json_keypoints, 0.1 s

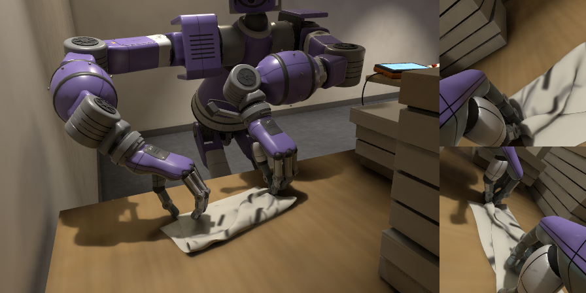R 550 -352 20, 9 17 -98, 47 86 19, 30, tips 16 24 124, 21 70 125, 4 70 125, -13 70 121. L 541 -167 17, 3 1 -100, -97 -25 -3, 0, tips 15 -47 121, 21 -56 126, 5 -48 123, -13 -48 122. Camera 1079 -459 331, -89 30 -34, 34 94 -6
{"right": {"points": [539.4, -372.3, 137.4, 538.5, -373.8, 14.8, 562.2, -330.4, 24.4], "thumb": [16.0, 24.4, 124.1], "index": [20.9, 69.9, 125.3], "middle": [3.6, 69.8, 125.3], "ring": [-12.8, 70.0, 121.2]}, "left": {"points": [537.3, -168.4, 137.1, 531.2, -169.6, 16.9, 550.6, -164.6, 17.5], "thumb": [15.3, -47.3, 121.2], "index": [20.9, -55.7, 125.8], "middle": [5.4, -48.3, 122.8], "ring": [-12.5, -48.0, 122.0]}}

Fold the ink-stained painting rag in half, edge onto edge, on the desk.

{"right": {"points": [539.7, -374.1, 135.9, 537.8, -377.5, 12.9, 563.4, -330.5, 23.3], "thumb": [14.0, 20.3, 125.2], "index": [21.4, 70.5, 125.4], "middle": [3.6, 69.7, 125.3]}, "left": {"points": [537.5, -168.6, 136.2, 531.3, -169.7, 16.0, 550.7, -164.7, 16.6], "thumb": [20.5, -76.3, 102.9], "index": [19.4, -30.3, 113.3], "middle": [5.1, -42.2, 119.4], "ring": [-12.5, -47.9, 122.0]}}
